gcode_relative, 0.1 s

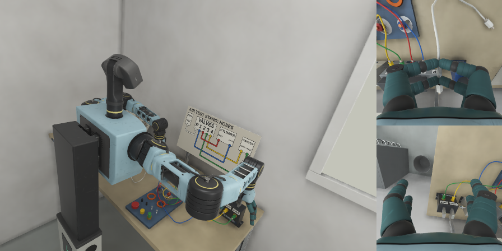R 324 -508 218, -1 0 -100, -21 98 0, 112, tips 19 -66 131, 19 66 131, -19 66 131, -19 -66 131. L 380 58 156, 7 1 -100, 1 100 1, 0, tips 19 6 110, 19 -8 110, -19 -7 110, -19 7 110. Base. Camera -380 -732 856, 72 57 -39, 66 -73 15

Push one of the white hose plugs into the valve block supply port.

T1 G91 G1 X0.0 Y0.0 Z0.0 A0.0 B0.0 C0.0 S111.2
T2 G91 G1 X-0.2 Y-2.6 Z-18.9 A0.1 B0.2 C-0.4 S0.0
